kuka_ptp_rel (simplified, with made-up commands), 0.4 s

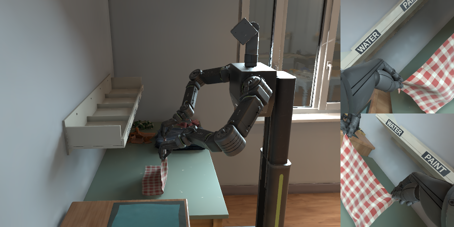R joints 75 52 -116 118 -8 -46 99, 498 -129 200, 32 13 -94, 87 34 35, 0, tips 14 40 104, 19 44 106, 3 39 106, -10 39 103, -23 40 92. L joints 50 53 -86 120 -4 -59 84, 500 141 201, 34 -6 -94, -92 16 -35, 0, tips 12 -34 105, 18 -43 106, 3 -40 105, -10 -39 102, -23 -40 92. Torso joints 843. Base. Camera 458 1495 867, 0 -95 -31, -100 1 -2

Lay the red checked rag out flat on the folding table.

R: PTP_REL {A1 -6.52, A2 -0.31, A3 -1.58, A4 0.90, A5 -6.60, A6 -3.66, A7 2.62}
L: PTP_REL {A1 -6.47, A2 -0.25, A3 -2.13, A4 0.28, A5 -7.40, A6 -1.31, A7 3.57}
L: GRIP(0.3)
SET_torso({t1 1.0})
